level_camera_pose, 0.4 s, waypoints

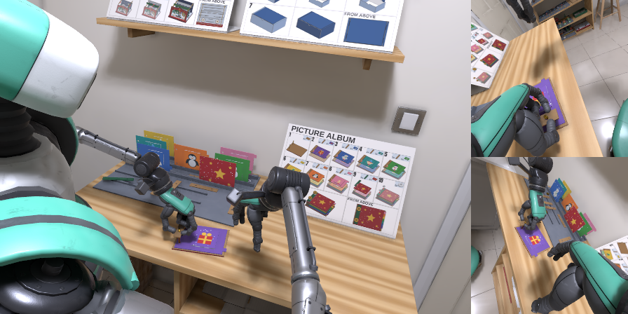R 69 512 615, 0 100 -2, -39 2 92, 86, tips 15 -4 124, 24 97 126, 6 97 125, -10 41 66, -21 39 60. L -116 639 739, -5 99 -16, -100 -4 7, 6, tips 18 -33 106, 19 -62 109, 6 -45 62, -10 -43 56, -22 -42 51. Base. Camera 679, 3 45 89, 100 -8 0
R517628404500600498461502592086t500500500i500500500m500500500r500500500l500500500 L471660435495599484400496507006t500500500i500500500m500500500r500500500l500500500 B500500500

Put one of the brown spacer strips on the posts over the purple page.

R517628404500600498461502592085l501500500 L471662435499599486400500506006t500501500i500499500r500500501
